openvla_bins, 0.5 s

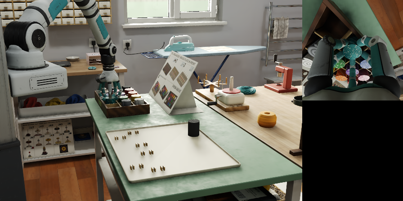R -215 -15 1897, 1 96 28, -16 -28 95, 47, tips 0 -32 146, 30 -10 146, 19 25 146, -19 25 146, -30 -10 146. Base. Camera 1396, -1 -96 -28

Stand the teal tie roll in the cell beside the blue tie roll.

128 130 128 128 128 128 74 128 118 131 140 125 133 134 139 132 121 139 133 117 125 132 128 128 128
